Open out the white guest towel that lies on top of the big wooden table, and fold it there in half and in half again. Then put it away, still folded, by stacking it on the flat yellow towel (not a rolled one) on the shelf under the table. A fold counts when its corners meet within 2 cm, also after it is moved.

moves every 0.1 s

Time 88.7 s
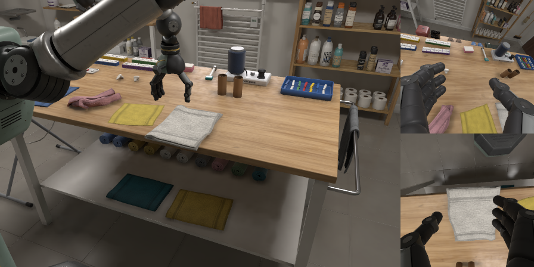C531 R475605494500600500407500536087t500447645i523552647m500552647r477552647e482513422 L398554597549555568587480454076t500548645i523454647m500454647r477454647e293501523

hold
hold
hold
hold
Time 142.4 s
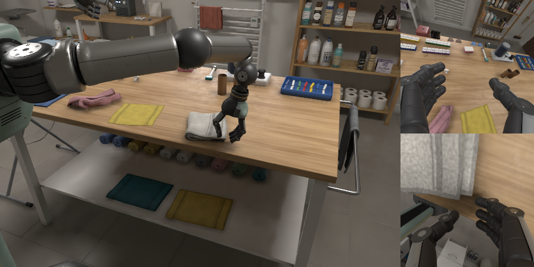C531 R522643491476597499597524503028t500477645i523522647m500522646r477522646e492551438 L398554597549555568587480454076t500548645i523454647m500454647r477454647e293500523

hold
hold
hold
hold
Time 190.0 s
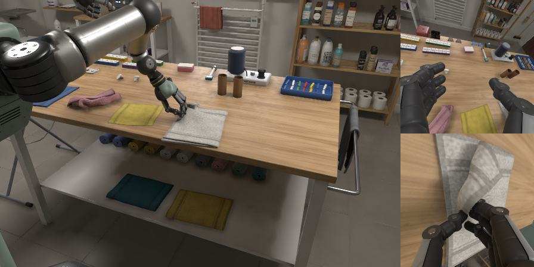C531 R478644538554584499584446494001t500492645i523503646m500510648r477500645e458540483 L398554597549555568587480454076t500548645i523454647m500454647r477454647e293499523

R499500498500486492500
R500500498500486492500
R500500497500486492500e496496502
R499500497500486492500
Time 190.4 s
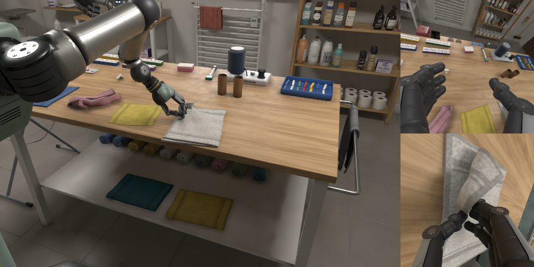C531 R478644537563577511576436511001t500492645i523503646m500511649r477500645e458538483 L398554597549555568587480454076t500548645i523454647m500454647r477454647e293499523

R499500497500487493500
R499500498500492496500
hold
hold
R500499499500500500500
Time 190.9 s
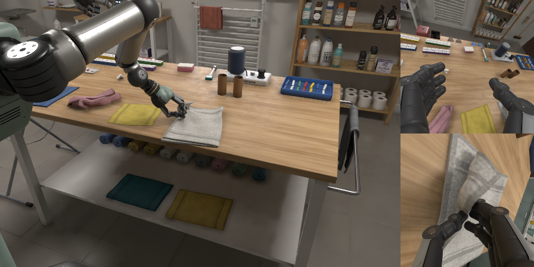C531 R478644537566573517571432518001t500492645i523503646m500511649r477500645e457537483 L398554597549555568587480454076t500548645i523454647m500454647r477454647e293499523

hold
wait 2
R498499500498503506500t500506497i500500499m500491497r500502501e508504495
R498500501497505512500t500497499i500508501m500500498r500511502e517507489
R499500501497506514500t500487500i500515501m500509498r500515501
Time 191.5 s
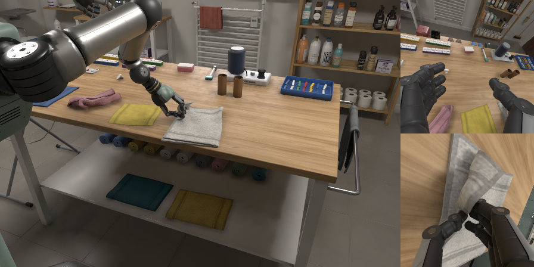C531 R477645538559579513577439517001t500491645i523505646m500511648r477503646e461538481 L398554597549555568587480454076t500548645i523454647m500454647r477454647e293499523

R499500501497507515500t500484500i500516501m500512498r500519501
R500499505498508516500t500485500i500514500m500512499r500515500
R501500509499509516500t500491500i500508500m500507500r500510501
R502501509499510515500t500496500m500503500
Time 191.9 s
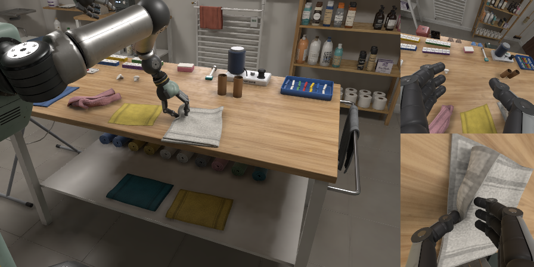C531 R478645540540591504591459508028t500477645i523521646m500522646r477521646e465539477 L398554597549555568587480454076t500548645i523454647m500454647r477454647e293499523

R502501510499510515500
R503501511500510516500
R503501511501510516500
R503499513502511515500
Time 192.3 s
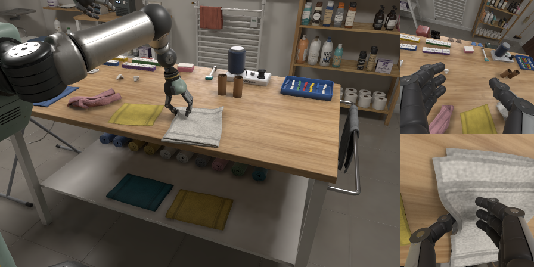C531 R478646545517598499598482494030t500475645i523522646m500523646r477523647e466544478 L398554597549555568587480454076t500548645i523454647m500454647r477454647e293499523

R502499515502512514500
R502499517503512514500
R501499517503512513500
R499498516504512513500
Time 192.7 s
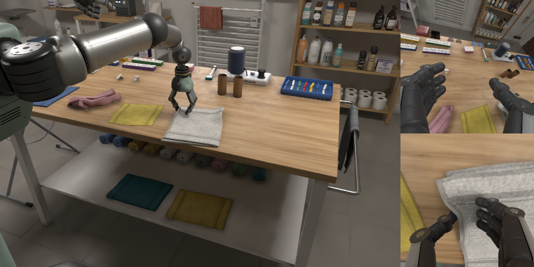C531 R479646552496600501597504475030t500475645i523523646m500523646r477523647e462551482 L398554597549555568587480454076t500548645i523454647m500454647r477454647e293499523

R496497515505512513500
R495496514505512512500
R494497514505512512500
R492496513505511510500
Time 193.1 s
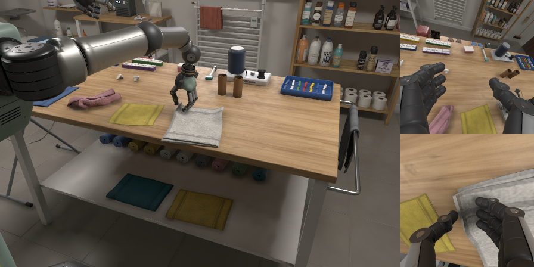C531 R477645560477597510588525459030t500475645i523523646m500523646r477523647e457557486 L398554597549555568587480454076t500548645i523454647m500454647r477454647e293499523

R492495511504511507500
R492492506503510504500e508498495
R494489501501508501500e511491492
R497490498e504494496
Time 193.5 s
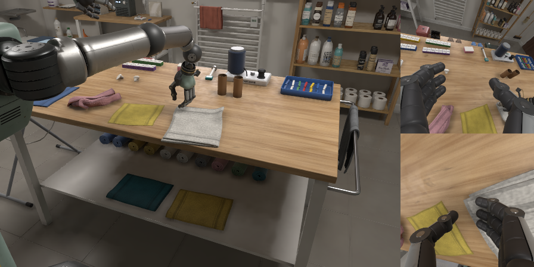C531 R475642564473595518579532448030t500475645i523523646m500523646r477523647e461556483 L398554597549555568587480454076t500548645i523454647m500454647r477454647e293499523

Re497500501
hold
hold
hold
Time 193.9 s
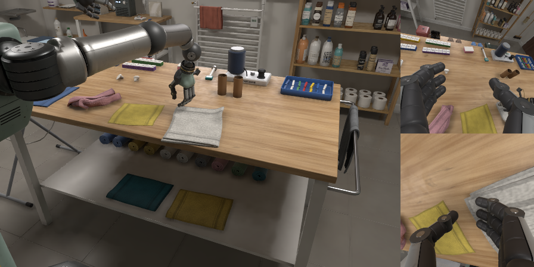C531 R474642564473595518579532447030t500475645i523523646m500523646r477523647e461555483 L398554597549555568587480454076t500548645i523454647m500454647r477454647e293499523

hold
R498499497
R497499496
hold
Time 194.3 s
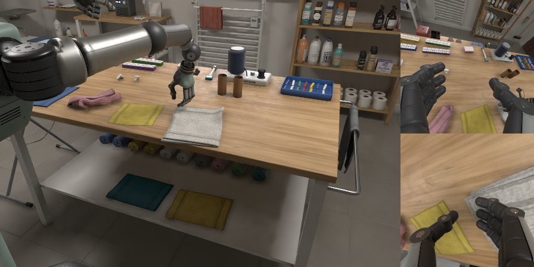C531 R474642564473595518579532448030t500475645i523523646m500523646r477523647e462555483 L398554597549555568587480454076t500548645i523454647m500454647r477454647e293499523

hold
hold
R499498495497512499500t500498500i500502500m500502500r500502500
R498498491494526498500t500495500i500505500m500505500r500505500
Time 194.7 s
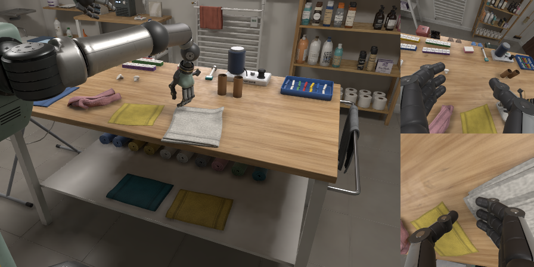C531 R474641563476595518571530437032t500475645i523523646m500524646r477524647e463555481 L398554597549555568587480454076t500548645i523454647m500454647r477454647e293499523

R498497488492535497500i500505500
R499496487490541497500
R499496487489545497500
R498496487489545497500e494492506
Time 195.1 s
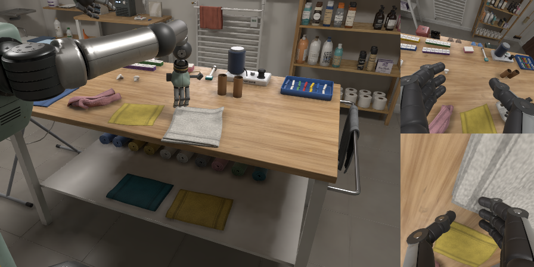C531 R475640558491599513520515403039t500471645i523528646m500528647r477528647e469555477 L398554597549555568587480454076t500548645i523454647m500454647r477454647e293499523

R498497488489545497500e485483512
R499496488489546497500e479486517
R500496487491546498500e484491513
R500496488495546498500e492494506
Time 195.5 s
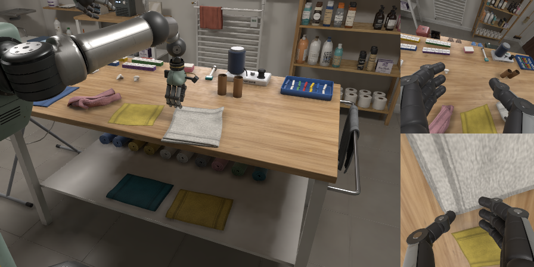C531 R475639553499600502454501411040t500470645i523528646m500528647r477528647e464548480 L398554597549555568587480454076t500548645i523454647m500454647r477454647e293499523

R500499487497546499500e501497499
R501499486499547500500e506496494
R501499486500547500500e509499492
R500499487500546500500e509501492
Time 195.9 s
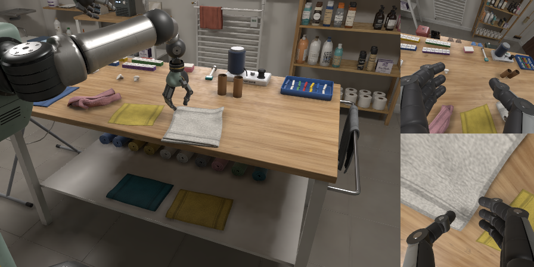C531 R475639548500600500407500463040t500470645i523528646m500528647r477528647e468546477 L398554597549555568587480454076t500548645i523454647m500454647r477454647e293499523

R500499487500546500500e506498494
R500500487500546500500e506500494
R500500488500547499500e504499496
R500500487498547499500e501497498
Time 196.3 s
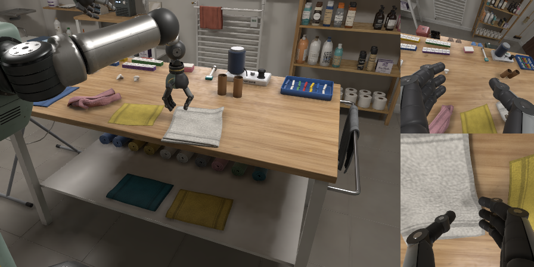C531 R476639543501600499405501532040t500470645i523528646m500528647r477528647e472545473 L398554597549555568587480454076t500548645i523454647m500454647r477454647e293499523

R500499487497547498500e497499503
R499500488496547497500e494499506
R500500488495546497500e492498508
R501500488495546497500e493500507
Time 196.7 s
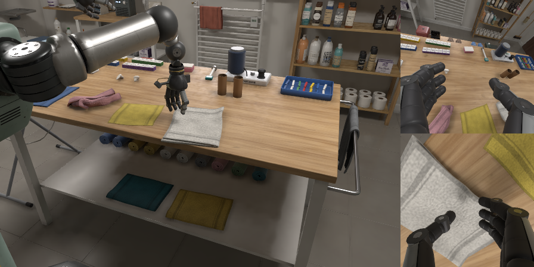C531 R476640537501600491449508586040t500470645i523528646m500528647r477528647e471544473 L398554597549555568587480454076t500548645i523454647m500454647r477454647e293499523

R500500488496546497500e494499506
R500500488496545497500e495500505
R500501490496538497500e495501505
R500504492497529498500e496504505
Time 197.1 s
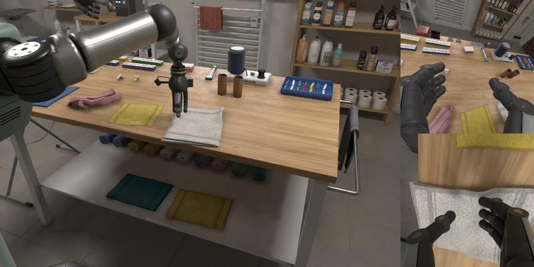C531 R476641533498599485509515599040t500470645i523528646m500528647r477528647e470543474 L398554597549555568587480454076t500548645i523454647m500454647r477454647e293499523

R500507495498516499500
R500511497
R499511499
R499508502501500500500
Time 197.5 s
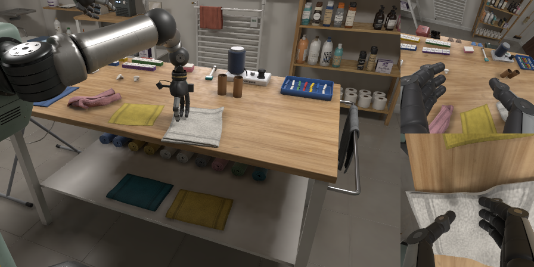C531 R477645533497599484518516597040t500470645i523528646m500528647r477528647e469546475 L398554597549555568587480454076t500548645i523454647m500454647r477454647e293499523

R500507503
R500506503
hold
R499500499
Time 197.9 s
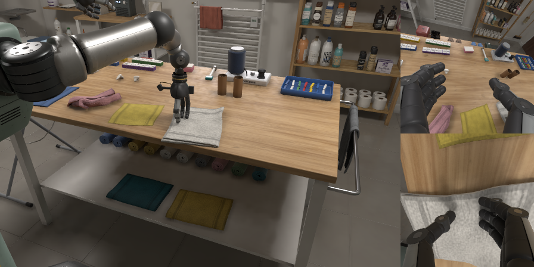C531 R477647534497599485518516597040t500470645i523528646m500528646r477528647e468548477 L398554597549555568587480454076t500548645i523454647m500454647r477454647e293499523

hold
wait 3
R500500500
hold
hold
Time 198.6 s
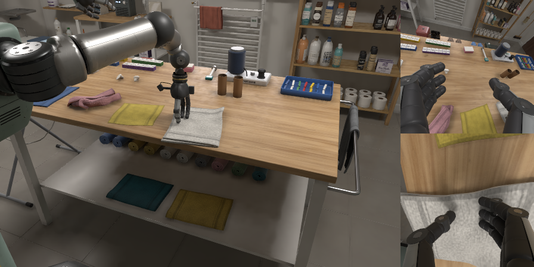C531 R477648534497599485518516597039t500470645i523528646m500528646r477527647e468548477 L398554597549555568587480454076t500548645i523454647m500454647r477454647e293499523

R499499499
Rr500501500
R499498499
R499492500500498500500
R499487503501494500500
R499487508503483501500
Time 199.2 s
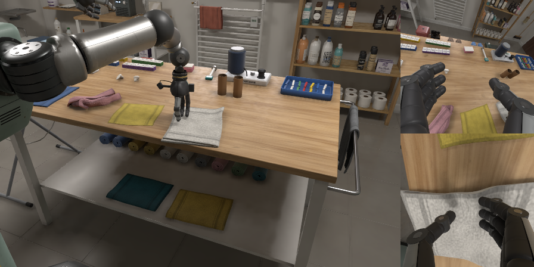C531 R477645535498599485514515598039t500470645i523528646m500528646r477528647e468546477 L398554597549555568587480454076t500548645i523454647m500454647r477454647e293499523

R499491513505472501500
R499493515507467501500
R499494517507466502500
R500495516507467502500
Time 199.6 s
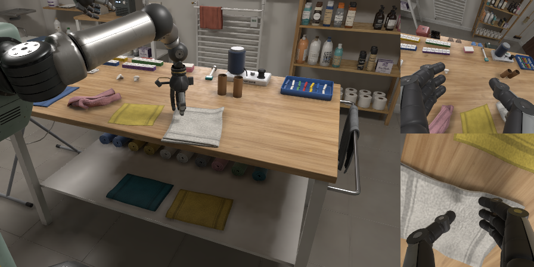C531 R477642542500600494468506594040t500470645i523528646m500528646r477528647e467543477 L398554597549555568587480454076t500548645i523454647m500454647r477454647e293499523

R499496516506467501500e496502504
R500498517501467497500e483507516
R499499518497467493500e469512528
R497500518495468491500e463513530
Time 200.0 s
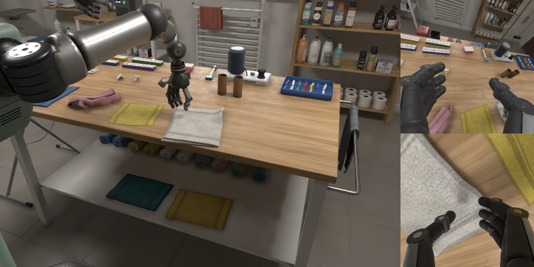C531 R478641550506600497426506567040t500470645i523528646m500528646r477528647e461544482 L398554597549555568587480454076t500548645i523454647m500454647r477454647e293499523

R497502518494467490500e461514528
R498502517494467490500e464517524
R498503515495470490500e470518518
R499505510497479493500
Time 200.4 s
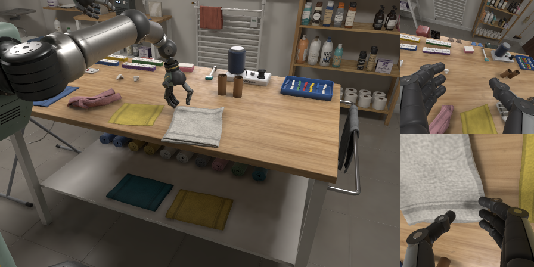C531 R477643559522597495405523524040t500470645i523528646m500528646r477528647e447549491 L398554597549555568587480454076t500548645i523454647m500454647r477454647e293499523

R500507503499490497500
R500504500500497499500
R499502498
R499500498500500500500
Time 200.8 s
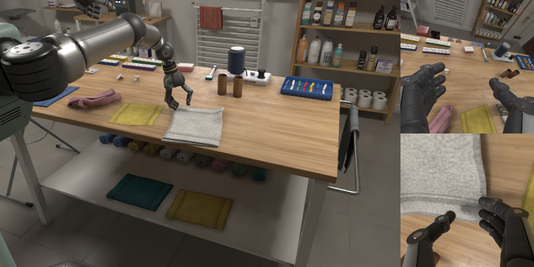C531 R477645560525597496404526515040t500470645i523528646m500528646r477528647e445551493 L398554597549555568587480454076t500548645i523454647m500454647r477454647e293499523

R499499497
hold
R500501497
R499504498
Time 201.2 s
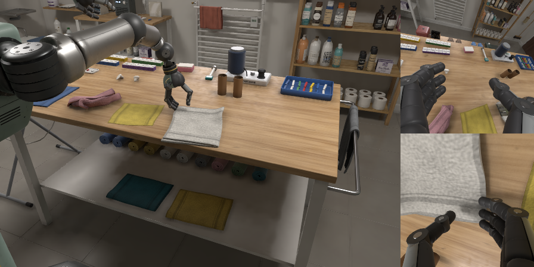C531 R477645560525597496404525515040t500470645i523528646m500528646r477528647e445552493 L398554597549555568587480454076t500548645i523454647m500454647r477454647e293499523

R499505498
R499504498
R499503498
R499503498
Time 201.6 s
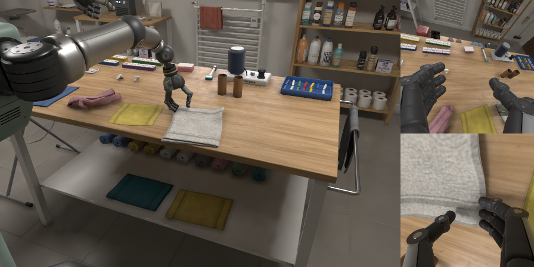C531 R477648560525597496404525515040t500470645i523528646m500528646r477528647e445553493 L398554597549555568587480454076t500548645i523454647m500454647r477454647e293499523

R499504498e494513504
R499504497e495515501
R499498498e496501503
R500498497e497499502
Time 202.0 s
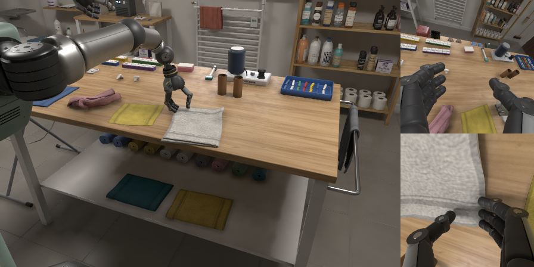C531 R477648560525597496404525515039t500470645i523527646m500527646r477527647e444555493 L398554597549555568587480454076t500548645i523454647m500454647r477454647e293499523

Ri500502501
hold
hold
Rm500501501
Ri500501500
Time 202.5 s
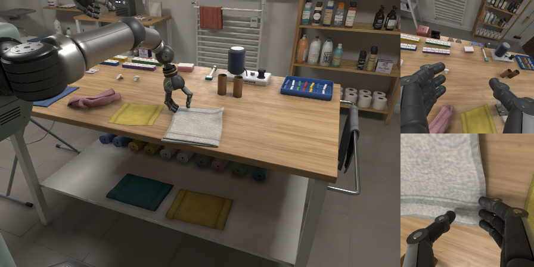C531 R477648560525597496404525515039t500470645i523528647m500528646r477528647e444554493 L398554597549555568587480454076t500548645i523454647m500454647r477454647e293499523

R500500499
R501500501m500501500
R501500503
R500500503
